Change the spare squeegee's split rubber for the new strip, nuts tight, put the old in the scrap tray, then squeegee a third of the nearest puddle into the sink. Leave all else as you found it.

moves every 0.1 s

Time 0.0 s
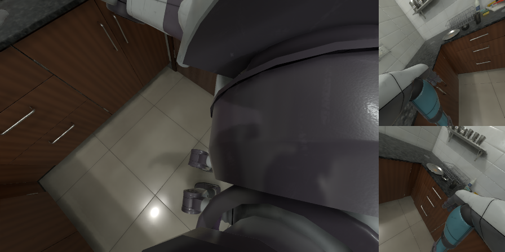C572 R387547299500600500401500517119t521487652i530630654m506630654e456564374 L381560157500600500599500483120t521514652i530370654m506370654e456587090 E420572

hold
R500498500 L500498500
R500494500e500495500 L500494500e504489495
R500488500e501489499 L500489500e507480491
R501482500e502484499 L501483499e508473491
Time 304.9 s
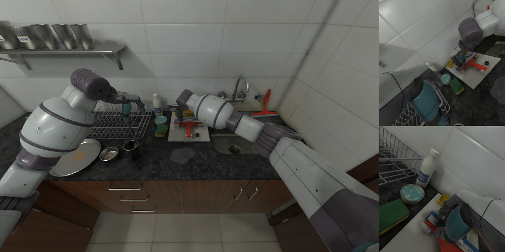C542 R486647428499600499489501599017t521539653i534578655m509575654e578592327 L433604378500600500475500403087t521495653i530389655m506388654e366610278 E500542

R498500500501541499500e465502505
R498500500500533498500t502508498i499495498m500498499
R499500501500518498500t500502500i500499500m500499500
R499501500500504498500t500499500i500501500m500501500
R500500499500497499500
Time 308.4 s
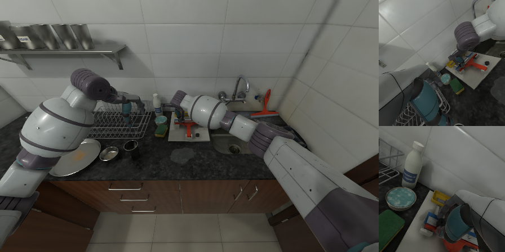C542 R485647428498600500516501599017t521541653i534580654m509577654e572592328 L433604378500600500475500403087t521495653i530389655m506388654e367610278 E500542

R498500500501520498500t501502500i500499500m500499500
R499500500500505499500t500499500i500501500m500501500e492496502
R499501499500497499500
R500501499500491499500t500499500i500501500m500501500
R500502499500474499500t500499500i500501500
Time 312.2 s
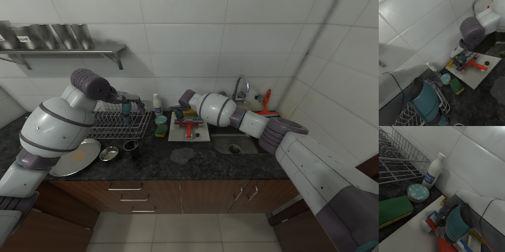C542 R486647428500600500471500596016t521541652i534576654m509578654e583586328 L433604378500600500475500403087t521495653i530389655m506388654e367610278 E500542

R500500499500519500500
R500500499500520499500t502515495i499494498m500491496
R500500500500520499500t502517495i498493498m500490496e486499503
R500500500500520499500t502514496i499494498m500491497
R500500500500519499500
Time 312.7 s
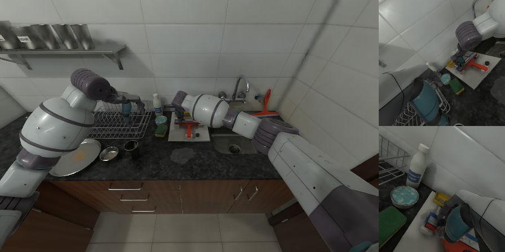C542 R485647428500600500506500600017t521540653i534577654m509579654e577587329 L433604379500600500475500403087t521495653i530389655m506388654e367610278 E500542

R500501500500519499500
R500500500500520499500
R500500500500519499500
R500500500500513499500
R501500500500506500500
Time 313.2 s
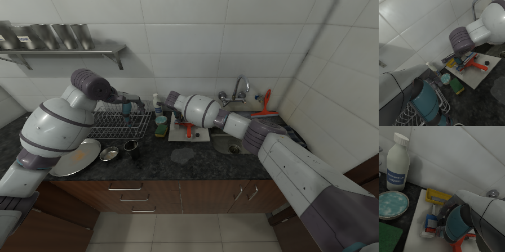C542 R485647428500600500534500594017t522540653i534577654m509578654e568589330 L433604379500600500475500403087t521495653i530389655m506388654e367610278 E500542

R501500500
Rt501516495i498494498
Rt501514496m500492497
Rt500506499i499498500m500497499
Rt500499500i501500500m500501500
Ri501501500
Rm500501500
Rt500500499i500501500m500501500
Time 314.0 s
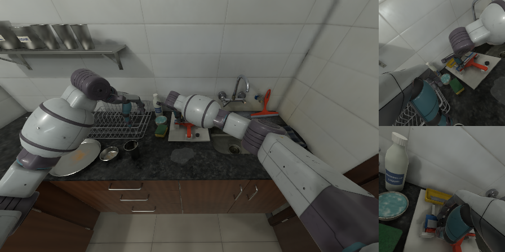C542 R485647428500600500534500594021t522538653i535578654m509580655e568589330 L433604379500600500475500403087t521495653i530389655m506388654e367610278 E500542

R500500500t500498500i499503500m500502500
Rt500496500i499504500m500504500
Ri499504500m500503500
Rt500497500i500502500
hold
R499500500500499499500
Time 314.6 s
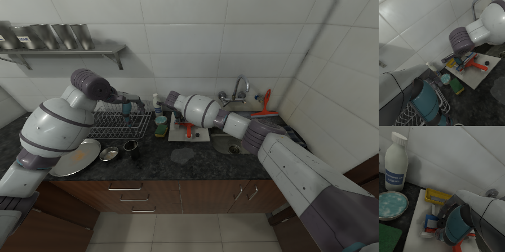C542 R485647428500600500534500594029t522534653i534583654m509583655e568589330 L433604379500600500475500403087t521495653i530389655m506388654e367610278 E500542

R499499501500497499500t500499500
R499499501500496500500e503496501
R500500500500495500500e506496501
R501500500500483500500e519497499
R501501500500466500500
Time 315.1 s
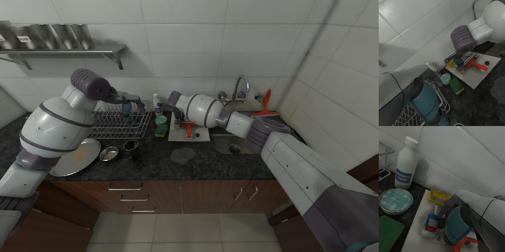C542 R485647428501600500516500599029t522533653i534583654m509583655e571587330 L433604378500600500475500403087t521495653i530389655m506388654e367610277 E500542

R503499501500456501500
R502499500499454501500e532492495
R502499500499457501500e524485499
R500498501500461502500
R501499501500464502500
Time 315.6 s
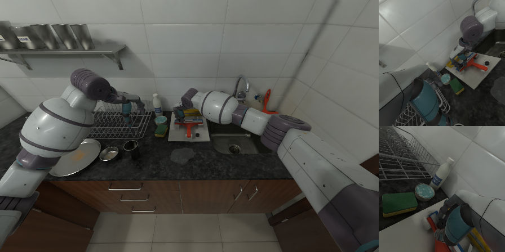C542 R485647428501600501445500583030t522533653i534583654m509583655e584583329 L433604378500600500475500403087t521495653i530389655m506388654e367610278 E500542

R500500501499466502500
R501500501499467501500
R500500501499470501500t500501500i500499500m500497499e487500503
R500500501500481501500t500505500i500496500m500494499
R500499501t500508500i500492500m500491500
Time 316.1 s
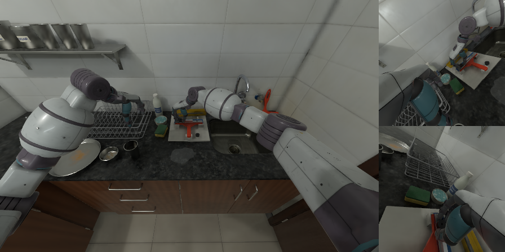C542 R486647428501600501413500550024t522535653i534580654m509579654e580583330 L433604378500600500475500403087t521495653i530389655m506388654e367610277 E500542

R500500500499499501500t500509500i500491500m500496500
Rt500498500i500496500m500496500
Rt500504499i499499500m500498499
Rt501513496i498496498m500494497
R500500500t502523493i498492497m500491496
Rt502523493i498491497m499490496
Rt502523493i499489497m499489496
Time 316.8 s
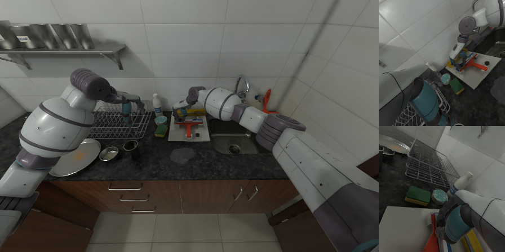C542 R486647428500600500413500550017t522539653i533576654m509576654e580583330 L433604378500600500475500403087t521495653i530389655m506388654e367610278 E500542

Rt502522493
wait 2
R500500500
R501501500500501499500
R501501499500507499500
R500501499500515500500
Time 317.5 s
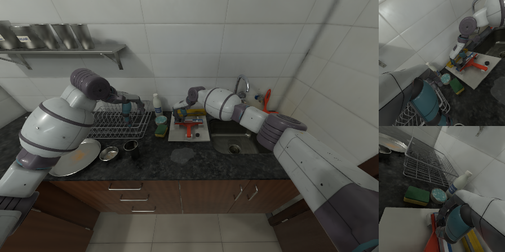C542 R486647428500600500417500555016t521539653i534576655m508576654e581583330 L433604378500600500475500403087t521495653i530389655m506388654e367610278 E500542

R500501499500519500500
R501501500500520500500
R500501500500520500500
R500501500500520500500e505495500
R500501500500519499500
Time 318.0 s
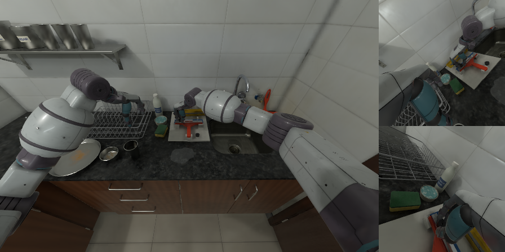C542 R486647428500600500441500581016t521539653i534576655m508576654e585581330 L433604378500600500475500403087t521495653i530389655m506388654e367610278 E500542

R500501500500519499500
R499501499500520500500
R500501499500520500500
R500501499501520499500
R500501500501520499500
